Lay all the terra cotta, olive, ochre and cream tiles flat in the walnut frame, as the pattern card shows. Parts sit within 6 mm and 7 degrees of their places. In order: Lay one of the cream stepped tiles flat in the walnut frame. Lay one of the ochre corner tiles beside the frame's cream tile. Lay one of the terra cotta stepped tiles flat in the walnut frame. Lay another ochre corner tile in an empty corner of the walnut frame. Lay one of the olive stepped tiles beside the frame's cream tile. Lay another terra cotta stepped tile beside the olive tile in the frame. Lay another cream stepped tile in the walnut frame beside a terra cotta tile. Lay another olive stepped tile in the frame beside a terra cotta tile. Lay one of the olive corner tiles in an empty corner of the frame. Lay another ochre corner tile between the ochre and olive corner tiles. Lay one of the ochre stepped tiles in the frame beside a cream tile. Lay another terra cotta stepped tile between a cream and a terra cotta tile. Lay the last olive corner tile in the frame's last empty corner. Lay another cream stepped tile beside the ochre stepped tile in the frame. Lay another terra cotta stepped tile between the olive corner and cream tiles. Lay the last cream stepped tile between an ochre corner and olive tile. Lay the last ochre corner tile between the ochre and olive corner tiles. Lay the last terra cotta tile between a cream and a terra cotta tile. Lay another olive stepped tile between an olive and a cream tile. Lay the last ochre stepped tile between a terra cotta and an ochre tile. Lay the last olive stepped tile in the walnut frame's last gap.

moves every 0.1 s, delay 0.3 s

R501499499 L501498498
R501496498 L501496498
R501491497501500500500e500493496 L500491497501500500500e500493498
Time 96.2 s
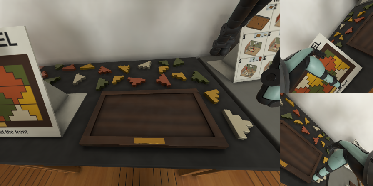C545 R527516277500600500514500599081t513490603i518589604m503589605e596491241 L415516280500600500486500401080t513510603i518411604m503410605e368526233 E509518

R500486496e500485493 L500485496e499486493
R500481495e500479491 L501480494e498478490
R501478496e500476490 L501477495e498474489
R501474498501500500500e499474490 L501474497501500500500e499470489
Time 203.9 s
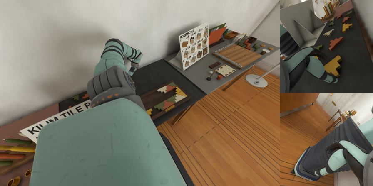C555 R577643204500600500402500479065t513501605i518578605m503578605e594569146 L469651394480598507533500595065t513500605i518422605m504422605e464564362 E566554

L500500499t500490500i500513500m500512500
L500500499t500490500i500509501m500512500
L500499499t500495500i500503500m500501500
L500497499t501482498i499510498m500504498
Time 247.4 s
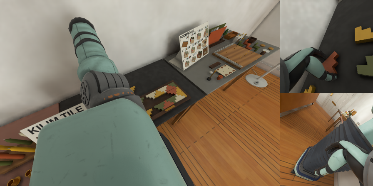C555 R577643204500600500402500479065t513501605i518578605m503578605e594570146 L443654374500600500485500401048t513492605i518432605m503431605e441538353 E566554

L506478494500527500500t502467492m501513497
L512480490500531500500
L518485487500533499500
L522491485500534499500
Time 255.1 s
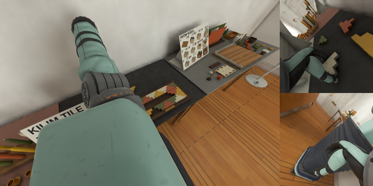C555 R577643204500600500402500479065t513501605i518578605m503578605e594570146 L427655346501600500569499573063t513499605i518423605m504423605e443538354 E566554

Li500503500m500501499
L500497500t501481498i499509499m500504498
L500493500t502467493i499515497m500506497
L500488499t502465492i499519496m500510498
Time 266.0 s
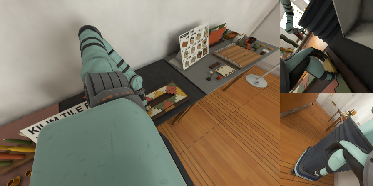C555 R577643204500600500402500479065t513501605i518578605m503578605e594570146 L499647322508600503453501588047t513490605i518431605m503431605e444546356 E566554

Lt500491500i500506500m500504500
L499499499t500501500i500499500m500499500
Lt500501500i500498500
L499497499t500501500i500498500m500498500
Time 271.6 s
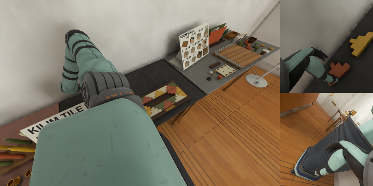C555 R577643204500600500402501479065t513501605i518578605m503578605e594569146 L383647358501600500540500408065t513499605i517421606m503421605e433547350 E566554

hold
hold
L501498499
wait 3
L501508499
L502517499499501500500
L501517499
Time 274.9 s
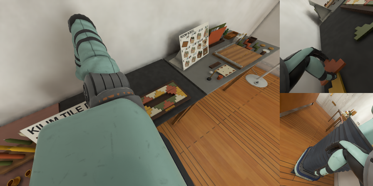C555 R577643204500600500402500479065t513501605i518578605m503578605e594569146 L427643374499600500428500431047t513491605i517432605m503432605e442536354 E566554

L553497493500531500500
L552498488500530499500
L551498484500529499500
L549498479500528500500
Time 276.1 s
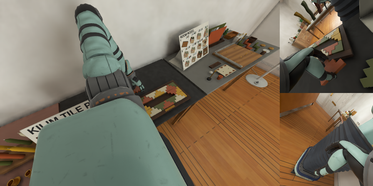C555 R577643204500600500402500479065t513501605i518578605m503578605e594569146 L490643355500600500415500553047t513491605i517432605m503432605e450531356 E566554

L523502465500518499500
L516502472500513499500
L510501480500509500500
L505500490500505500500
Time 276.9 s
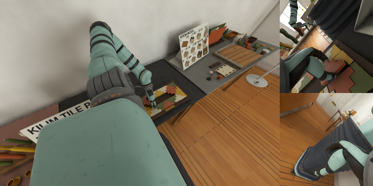C555 R577643204500600500402500479065t513501605i518578605m503578605e594569146 L509644329500600500450500587047t513491605i517432605m503432605e455545360 E566554

hold
L499499499
hold
hold
L499498499
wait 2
L499503499501501499500e503502501
L499506498502502499500e505504502
L500506499501502499500
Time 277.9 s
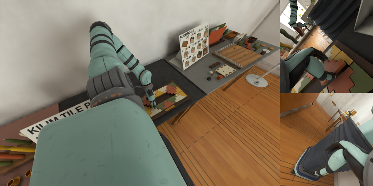C555 R577643204500600500402500479065t513501605i518578605m503578605e594569146 L509644329500600500450500587047t513491605i517432605m503432605e455545360 E566554

L499505499
L497504499
L497500499t500474495i501516498m500510498
L498499499t500491500i500506500m500504500
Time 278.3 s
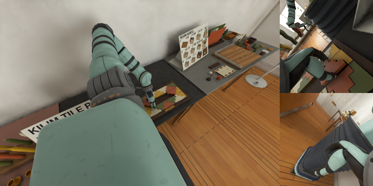C555 R577644204500600500402501479065t513501605i518578605m503578605e594570147 L510648329501600501452500588047t513491605i517432605m503432605e456547361 E566554

L499499499t500501500i500499500m500499500
Li499499500m500499500
L499497499t501501500i500498500m500498500
L499491499t500501500i500497500m500497500
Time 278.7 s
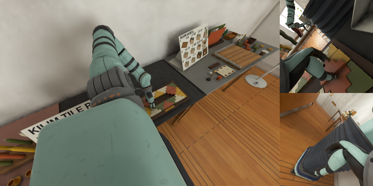C555 R577644204500600500402500479065t513501605i518578605m503578605e594570147 L509649329501600501452500588047t512492605i517432605m503431605e456548361 E566554

L499486500500501500500t500506500i500494500m500494500
L494487502500505500500t500508500i500491500m500491500
L488490504500510501500t500506500i501494500m500494500
L478493508500518501500t500502500
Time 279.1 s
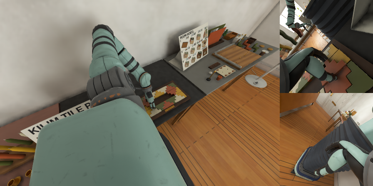C555 R577644204500600500402500479065t513501605i518578605m503578605e594570146 L509648329501600501452500588052t513494605i517429605m503429606e456547361 E566554

L470496512499525501500
L464498516499530501500t500499500
L460499518500533501500
L459499520500534501500t500499500
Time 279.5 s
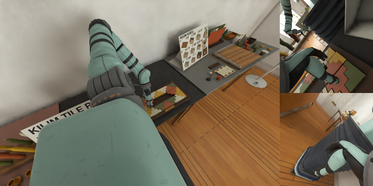C555 R577644204500600500402500479065t513501605i518578605m503578605e594570147 L503644331501600501467499594066t513501605i517422605m503422606e455542360 E566554

L459499521500534501500
L460499522501534501500
L462500523501534501500
L466505522500531501500
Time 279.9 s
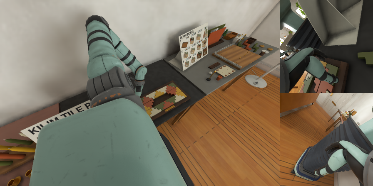C555 R577644204500600500402500479065t513501605i518578605m503578605e594570146 L487644339501600500514500599065t513500605i518422605m503422606e454539359 E566554

L471509519500528501500
L478509515501522501500
L485506510501514501500
L493503505501507501500
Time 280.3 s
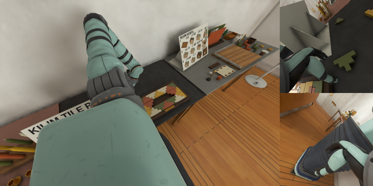C555 R577644204500600500402500479065t513501605i518578605m503578605e594570147 L471645348501600499559500580065t513500605i518422605m503422606e453538359 E566554

L498500501
hold
hold
L500507499501501499500
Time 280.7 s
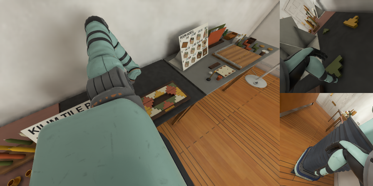C555 R577644204500600500402500479065t513501605i518578605m503578605e594570146 L465648353500600499576500564065t513500605i518422605m503422606e453540359 E566554

L500515499500502499500
L500515499
L500512499t500499500i500502500m500502500
L499507498t500493500i500508500m500508500
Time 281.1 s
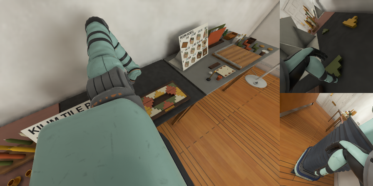C555 R577644204500600500402500479065t513501605i518578605m503578605e594570147 L465650354500600500577500564065t513500605i518422605m503422606e453541359 E566554

L499502499t500490500i500512500m500512500
L500500499t500490500i500511500m500512500
L500500499t500490500i500511500m500512500
Lt500496500i500503500m500501499
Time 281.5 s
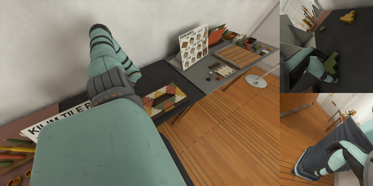C555 R577644204500600500402500479065t513501605i518578605m503578605e594570146 L465655353500600500578500563061t513498605i518424605m503424606e453547360 E566554

L500498499t501482498i500510499m500504498
L500493499t502469494i499517497m500508497
L500488499501499500500t502466493i499520496m500510498
L501483498501495500500t502466492i499522495m500513497
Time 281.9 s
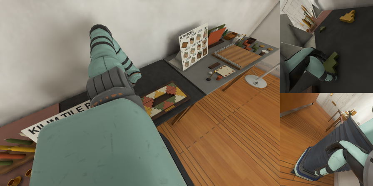C555 R577644204500600500402500479065t513501605i518578605m503578605e594570147 L465656353500600500578500563049t513494605i518432606m503432606e454547360 E566554

L505480495500489500500i500523495
L514477490500481500500m501513497
L523477485500475500500i500522495
L536485481499470500500
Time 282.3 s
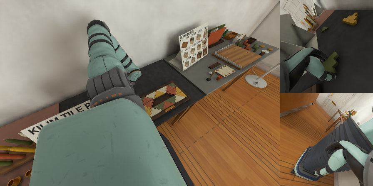C555 R577644204500600500402500479065t513501605i518578605m503578605e594570146 L465651353500600501574499567047t513492605i517432606m503432605e453543359 E566554

L547494479499466500500
L553498480500465499500
L555499482500465499500
L555499484499465499500
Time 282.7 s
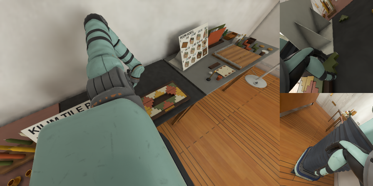C555 R577644204500600500402500479065t513501605i518578605m503578605e594570147 L478644347500600501542500591047t513492605i518433606m504432605e453538359 E566554

L555499486499465499500
L551501488500467499500
L545504489500471499500
L535503492500478499500
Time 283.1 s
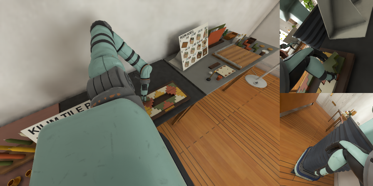C555 R577644204500600500402500479065t513501605i518578605m503578605e594570146 L502644339499600500491500600047t513492605i518433606m504432605e456544360 E566554

L523501495500485499500
L511499497500492498500
L504498498
hold
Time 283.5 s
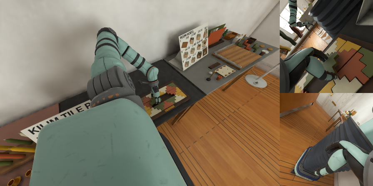C555 R577644204500600500402500479065t513501605i518578605m503578605e594570146 L519645336499600500454500589047t513492605i518433606m504432605e459551362 E566554

L499499499
L499500499
L500503498499500500500
L500506497498501500500e504507501
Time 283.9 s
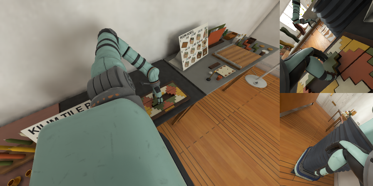C555 R577644204500600500402500479065t513501605i518578605m503578605e594570146 L522645336500600500450500587047t513492605i518433606m504432605e460552362 E566554

L500505498e504506501
L500503499499500500500e504503501
L499502499t504466491e501503500
L499501499e501503500
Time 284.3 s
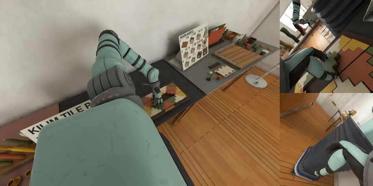C555 R577643204500600500402500479065t513501605i518578605m503578605e594570146 L522647335500600498451502587047t513492605i518433606m504432605e460553362 E566554

hold
L498499499t502474495i499517497m500509498
L498499498t500491500i500506500m500503500
L499500498t499500500i500499500m500499500
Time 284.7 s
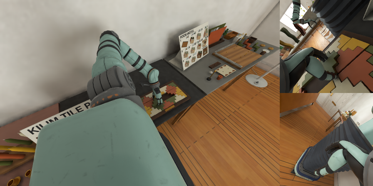C555 R577643204500600500402500479065t513501605i518578605m503578605e594569146 L521648335500600497451503587047t514492605i518433606m504432605e461554362 E566554

L499499499t499501500i500499500m500498500
L499497500t500501500i500498500m500498500
L499492500t500502500i500498500m500498500
L499486500t500505500i500495500m500495500
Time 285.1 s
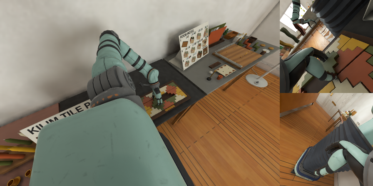C555 R577643204500600500402500479065t513501605i518578605m503578605e594569146 L521648335500600497451502587050t513494605i518431606m504431606e461554362 E566554

L497487502501499500500t500507500i500492500m500492500
L494492505501498500500t500505500
L488494511501496500500t500502500
L483495516501494500500
